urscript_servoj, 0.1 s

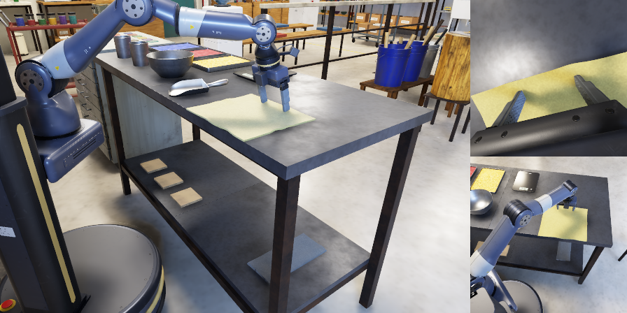R joints 83 63 32 9 74 -40, 179 -678 898, 18 -18 -97, -70 -72 0, 90. Torso joints 426. Camera -834 -723 1234, 88 14 -46, 16 -99 0
servoj([1.4472, 1.0970, 0.5616, 0.1653, 1.2844, -0.7068])
rq_move(45)
set_torso([0.426])

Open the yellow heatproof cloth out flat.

servoj([1.4231, 1.1823, 0.4040, 0.1595, 1.3479, -0.6714])
